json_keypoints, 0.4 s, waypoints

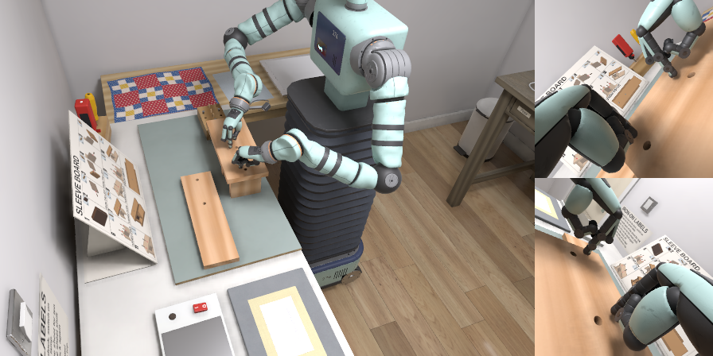R 429 90 995, 19 28 -94, 73 60 33, 0, tips 18 37 67, 15 41 105, 5 37 62. L 429 199 998, 25 -24 -94, -84 44 -33, 0, tips 18 -37 68, 15 -39 104, 5 -37 62. Base. Camera 716 1077 1867, -28 -65 -70, -94 35 5
{"right": {"points": [406.0, 56.5, 1107.8, 422.0, 84.3, 991.7, 436.6, 96.2, 998.3], "thumb": [17.7, 37.1, 67.4], "index": [14.6, 40.5, 104.7], "middle": [5.2, 36.7, 62.4]}, "left": {"points": [399.4, 227.4, 1110.3, 420.9, 203.1, 994.3, 437.6, 194.4, 1001.0], "thumb": [18.0, -37.0, 67.7], "index": [14.8, -38.6, 104.1], "middle": [4.8, -36.9, 62.4]}, "base": [0.0, 0.0, 0.000]}

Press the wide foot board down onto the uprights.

{"right": {"points": [415.3, 56.2, 1101.2, 430.7, 83.6, 984.9, 445.6, 95.7, 991.5], "thumb": [17.3, 37.0, 67.5], "index": [14.6, 39.9, 105.0], "middle": [5.3, 36.9, 62.3]}, "left": {"points": [408.3, 226.7, 1102.7, 430.3, 202.5, 986.8, 447.0, 193.8, 993.5], "thumb": [18.0, -37.2, 67.7], "index": [14.3, -39.7, 104.9], "middle": [4.9, -36.9, 62.3]}, "base": [0.0, 0.2, 0.000]}
